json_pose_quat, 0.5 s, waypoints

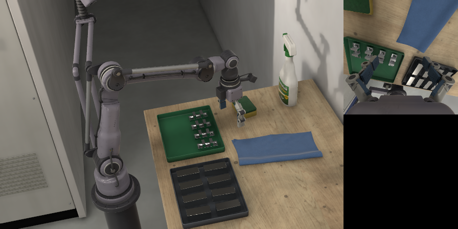R 438 107 130, 0 0 -100, 29 -96 0, 106. Camera 119 -1262 1312, 6 77 -63, 98 -17 -10
{"arm": {"position": [0.438, 0.107, 0.130], "rotation": [0.000, 0.989, 0.146, 0.000], "gripper": 0.106}}

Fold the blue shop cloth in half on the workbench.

{"done": true}
